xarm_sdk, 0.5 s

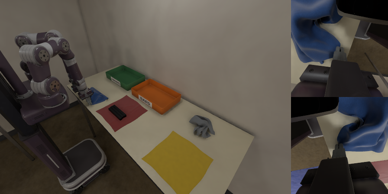R 275 -54 18, 7 -1 -100, 100 0 7, 2. L 272 81 20, 4 0 -100, -100 -1 -4, 2. Base. Camera 32 -1020 760, 53 58 -62, 73 -69 -3
right.set_servo_cartesian([275.4, -53.5, 17.7, 176.1, 0.7, 90.1])
right.set_gripper_position(15)
left.set_servo_cartesian([271.6, 80.7, 19.8, -177.5, -0.2, -89.7])
left.set_gripper_position(15)
base.move(0.0, 0.0, 0.0)

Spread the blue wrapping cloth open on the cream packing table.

right.set_servo_cartesian([289.2, -66.5, 52.0, 178.6, 0.0, 90.0])
right.set_gripper_position(0)
left.set_servo_cartesian([285.2, 100.7, 52.7, -178.5, 0.1, -89.8])
left.set_gripper_position(0)
base.move(0.2, 0.0, 0.0)
